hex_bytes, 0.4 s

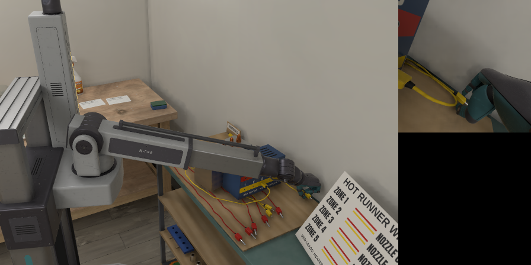R 461 1006 1313, 19 98 10, 87 -21 45, 7, tips 15 29 122, 15 66 123, 6 36 86, -8 31 79, -18 32 71. Base. Camera 1884, 1 48 88, 100 -1 0

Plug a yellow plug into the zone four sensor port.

7FF7D27F88A27EA841ED2800800800800800800800800800800800800800800800800800800
